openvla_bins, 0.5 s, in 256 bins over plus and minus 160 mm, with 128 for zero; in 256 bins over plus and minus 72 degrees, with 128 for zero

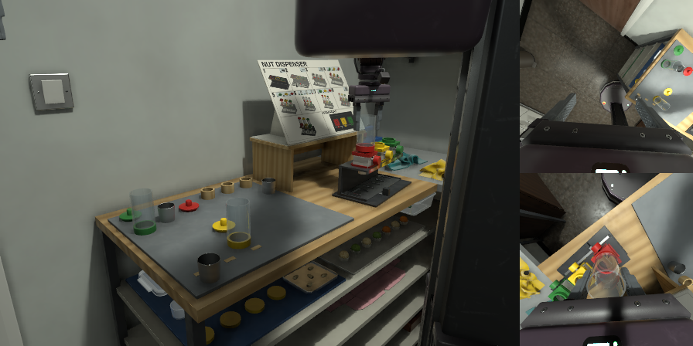R 321 -141 1058, 2 96 29, -98 8 -20, 55. L -366 -170 405, 1 96 29, 34 -28 90, 110. Base. Camera 411, -1 -96 -30

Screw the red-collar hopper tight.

128 129 128 130 216 155 117 128 128 128 128 128 128 255 128 128 128
